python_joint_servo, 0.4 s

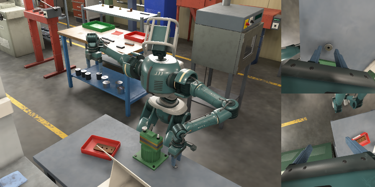R joints 149 71 -110 114 -57 115 -132, 308 -330 1165, 0 0 -100, 0 100 0, 110. L joints 83 80 -98 112 84 -77 -56, 375 385 846, -1 -1 -100, 100 2 -1, 42. Torso joints 362. Base. Camera 1287 913 1867, -66 -57 -50, -65 76 0
right.servo_j([2.608, 1.241, -1.916, 1.997, -0.987, 2.010, -2.310])
right.gripper.move(0.110)
left.servo_j([1.452, 1.397, -1.714, 1.961, 1.467, -1.339, -0.979])
left.gripper.move(0.042)
torso.move(0.362)
base.move(0.000, 0.000, 0.000)

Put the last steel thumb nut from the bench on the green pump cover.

left.servo_j([1.442, 1.394, -1.716, 1.958, 1.460, -1.329, -0.981])
